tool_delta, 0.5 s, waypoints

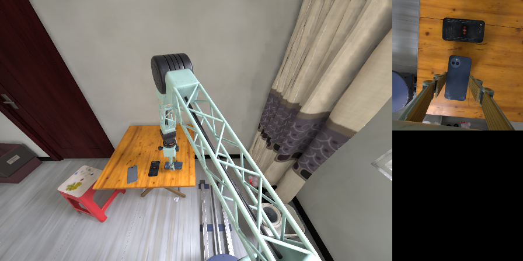R -189 898 661, -1 100 1, 0 -1 100, 72. Base. Camera 1644, 0 63 77, 100 0 0

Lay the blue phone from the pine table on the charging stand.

R440491440501499541490 B500500500
